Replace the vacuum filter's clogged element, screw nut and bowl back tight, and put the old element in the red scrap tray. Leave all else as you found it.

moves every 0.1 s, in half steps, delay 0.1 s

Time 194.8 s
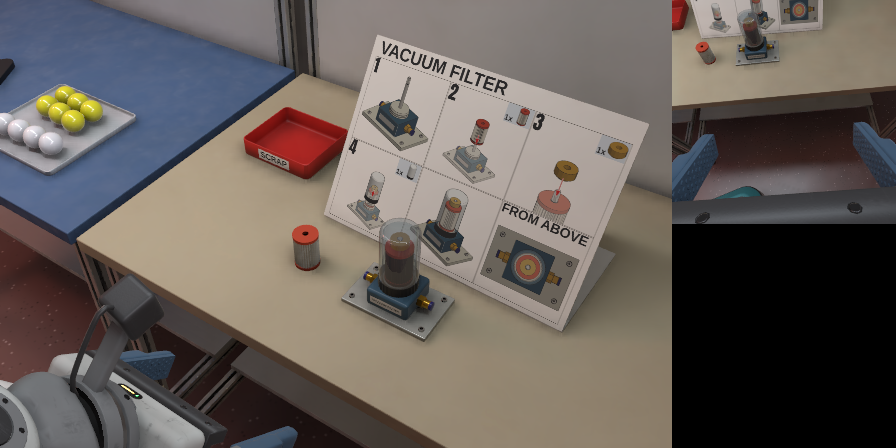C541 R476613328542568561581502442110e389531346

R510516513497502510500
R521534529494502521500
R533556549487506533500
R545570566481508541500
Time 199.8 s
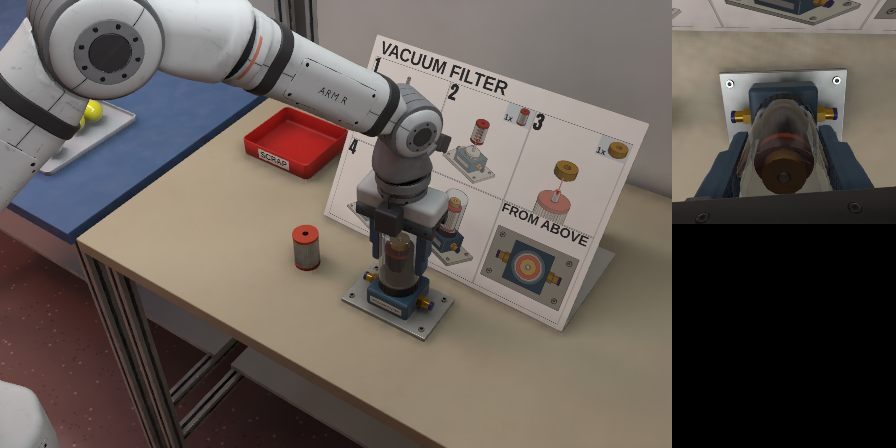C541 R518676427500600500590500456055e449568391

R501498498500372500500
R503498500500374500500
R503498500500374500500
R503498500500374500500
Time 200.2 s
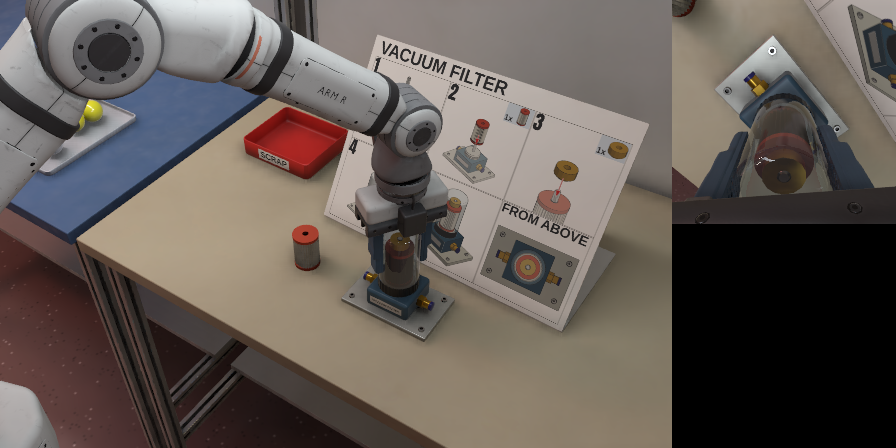C541 R518676426500600500590500543055e448567391

R503498500500374500500
R503498500500372500500
R503498500500372500500
R503498500500374500500
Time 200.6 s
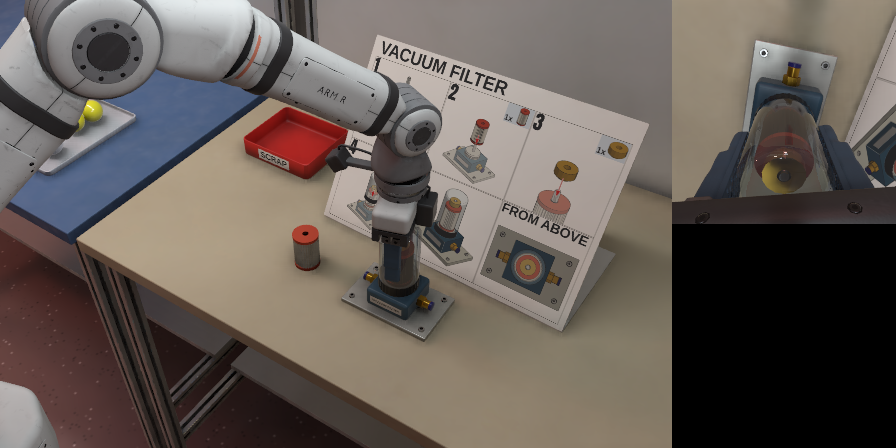C541 R518676426500600500522500598055e448567391

R503498500500374500500
R504498501500374500500
R504498501500374500500
R503496502500374500500
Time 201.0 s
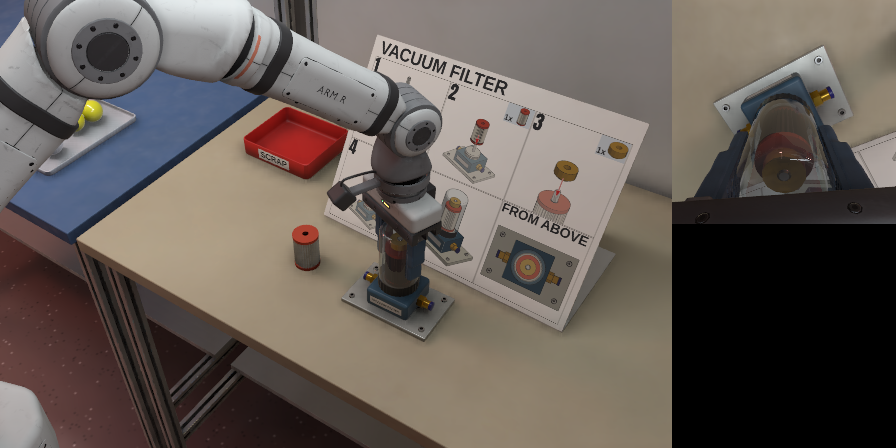C541 R518676426500600500438500578055e448567391

R503496502500372500500
R503496502500372500500
R503496502500374500500
R502496501500374500500
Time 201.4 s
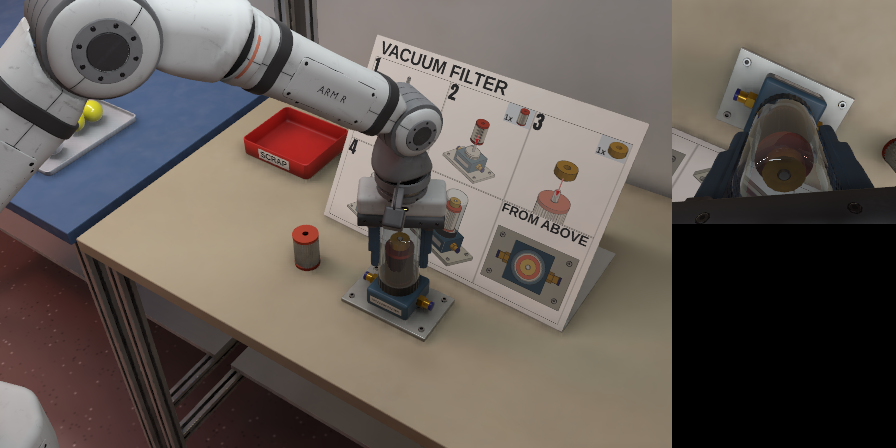C541 R519675426500600500400500500055e448567391

R503496502500374500500
R503496502500374500500
R502496501500374500500
R502496501500374500500
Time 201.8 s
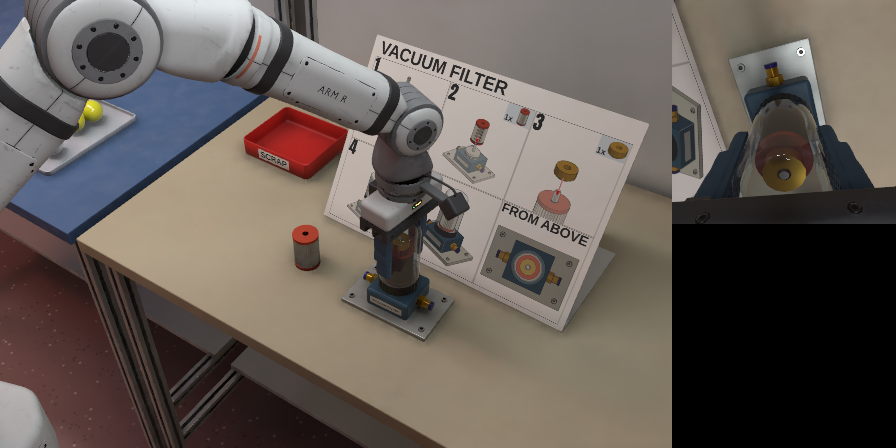C541 R519675426500600500438500422055e448567391

R500496500500374500500
R500496500500382500500
R500496500500424500500
R500496500500470500500
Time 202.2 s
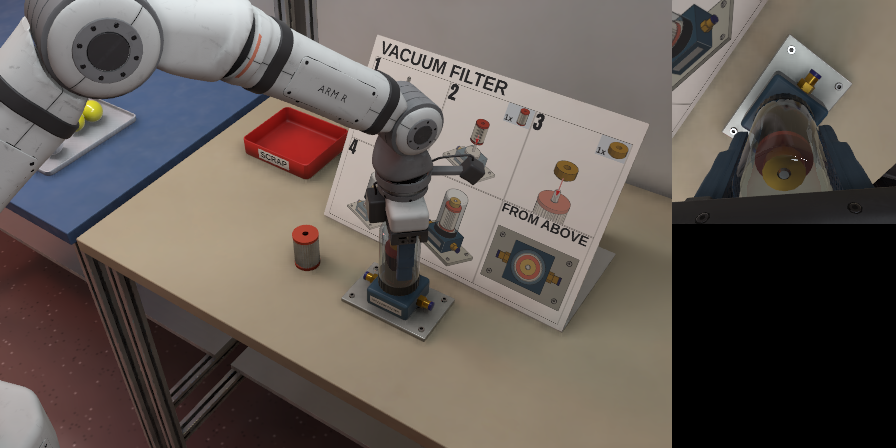C541 R519675427500600500517500402055e448567391

hold
hold
R501496498500506500514
R501496498500518500510
R501498498500554500500
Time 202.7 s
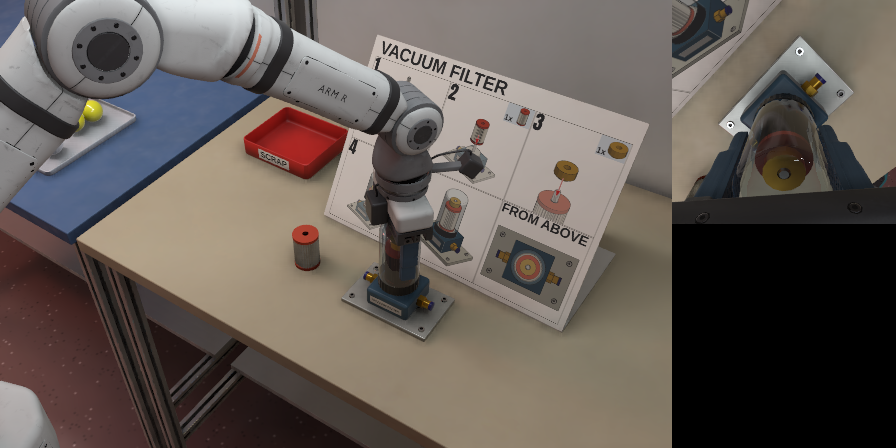C541 R519675427500600500522500402056e448567391

R500502500500588500500
R499502502500608500500
R497500500500612500500
R498500499500612500500
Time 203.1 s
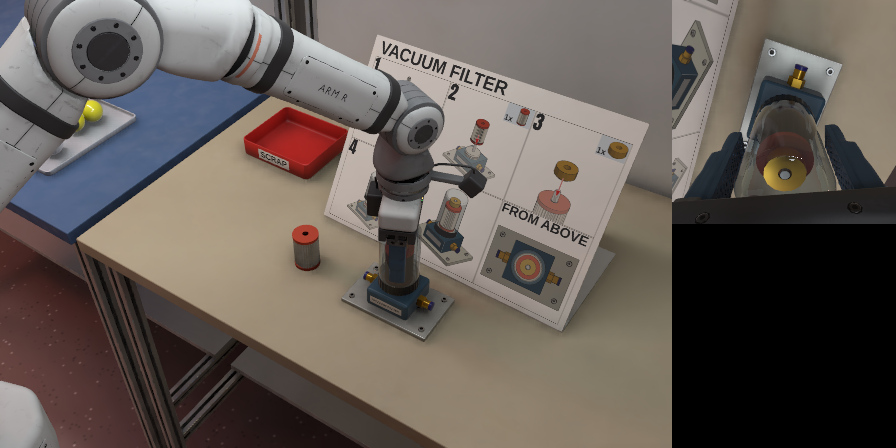C541 R519675427500600500468500405065e448567391

R500500500500612500500
R500500500500612500500
R500500500500612500500
R498500499500612500500
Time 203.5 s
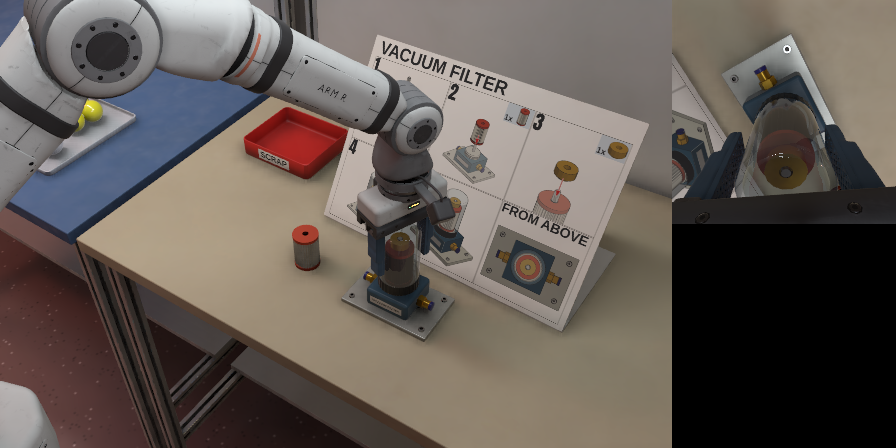C541 R519675427500600500410500457065e448567391

R500498500500612500500
R500498500500610500500
R500498500500610500500
R498500499500612500500
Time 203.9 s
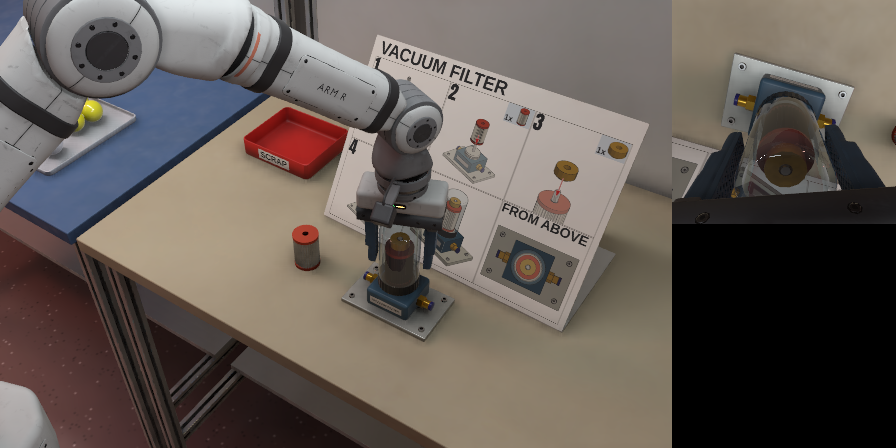C541 R519675426500600500406500535065e448567391

R500500500500612500500
R500500500500612500500
R500500500500612500500
R498500499500612500500
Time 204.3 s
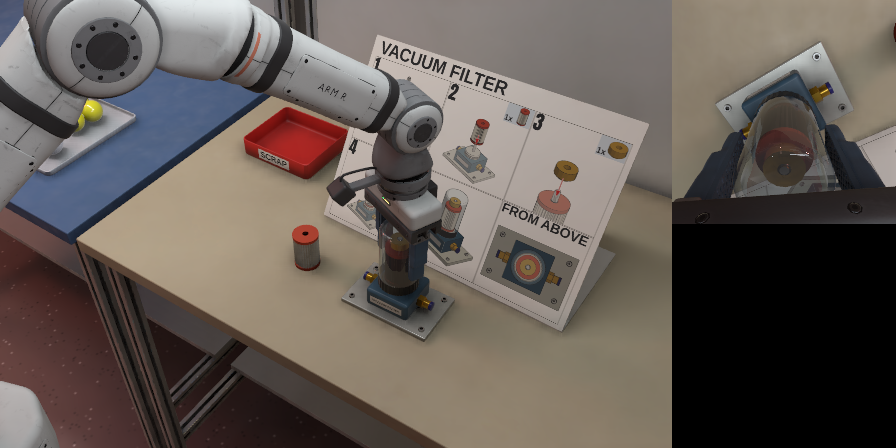C541 R519675426500600500460500592065e448567391

R500500500500604500500
R500500500500568500500
hold
hold
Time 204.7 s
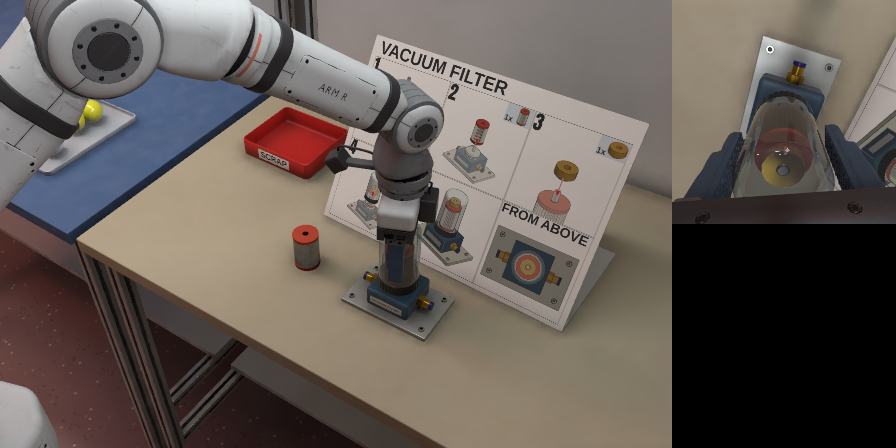C541 R519675426500600500527501596065e448567391

hold
R500498500501500498460
R500498500501500498460
R500498500500500500460
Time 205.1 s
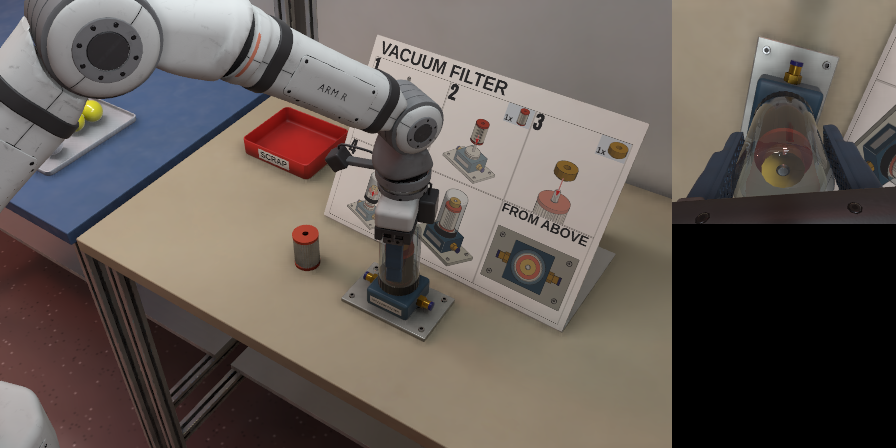C541 R519675426500600500529500596058e448567391

R500500500500500500460
R500500500500500500490
R500500500499500502490
R500500500500476500490
R500500500500432500500
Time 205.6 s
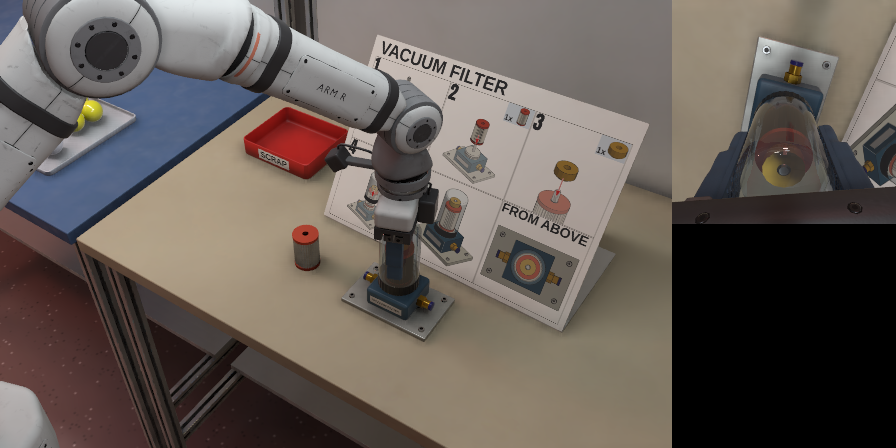C541 R519675426500600500529500596055e448567391

R500500500500400500500
R500500500500388500500
R500500500499386502500
R500500500499386502500
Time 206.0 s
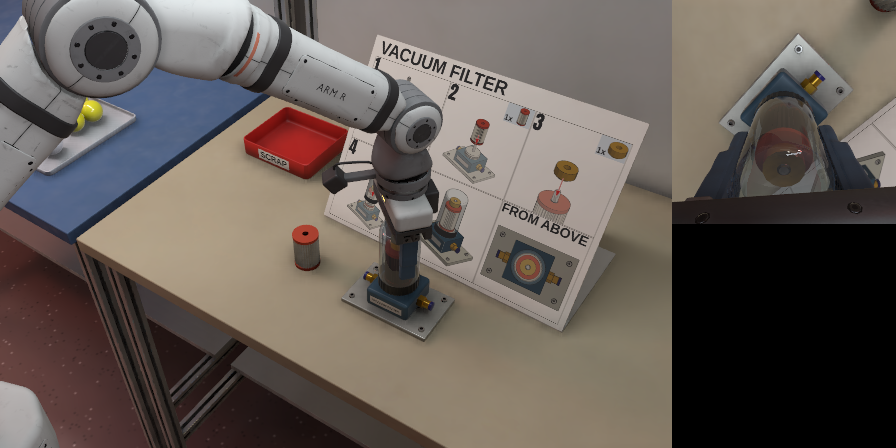C541 R519675426500600500469500595055e448567391

R500500500499386502500
R501498498499386502500
R501498498500386500500
R501498498500386500500
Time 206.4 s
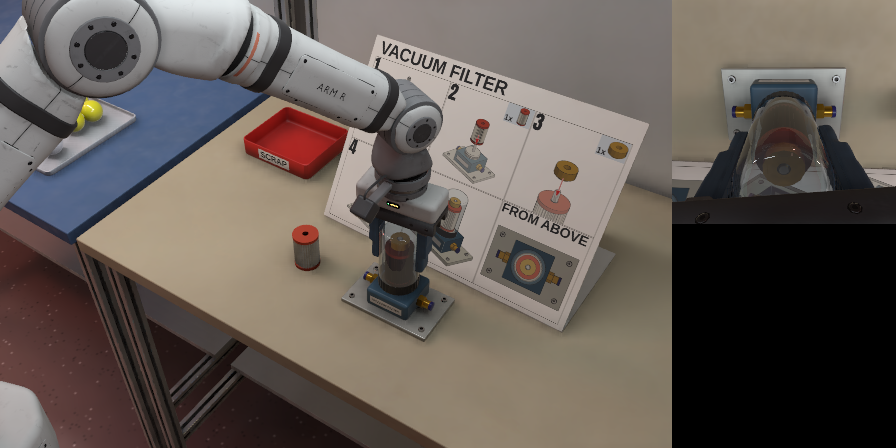C541 R519675427500600500409500542055e448567391

R503498500500386500500
R503498500498386499500
R503500500498388499500
R503500500498388499500
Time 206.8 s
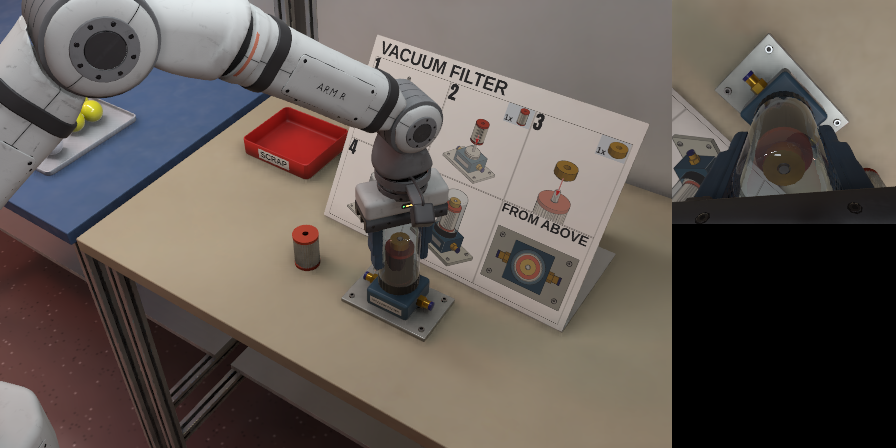C541 R518674427500600500407500463055e448567391

R503500500498386499500
R504500501498386499500
R504500501498386499500
R503500500500386500500
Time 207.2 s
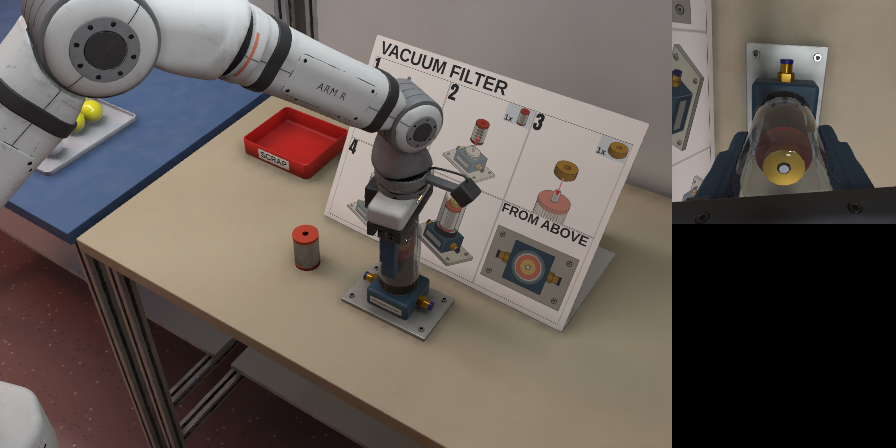C541 R518674427500600500463500407055e448567391

R503500500500410500500
R504500501501454498500
hold
hold
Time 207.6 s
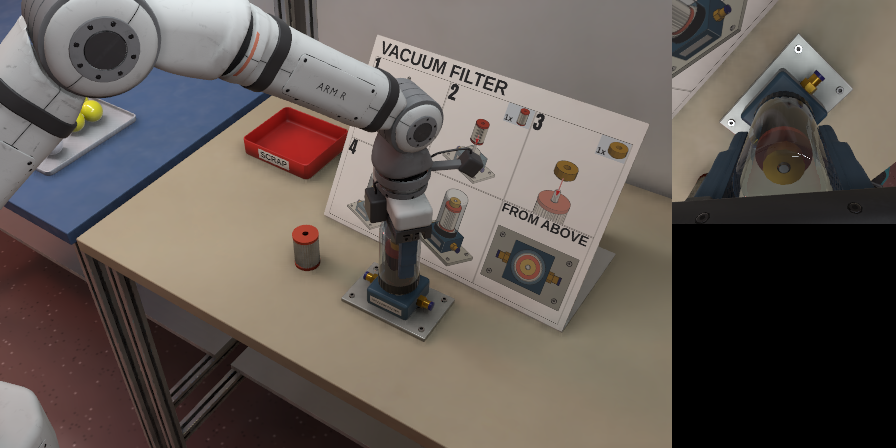C541 R518674426500600500522500403055e448567391

hold
R504500501501506498514
R504500501500518500510
R504500501500556500500
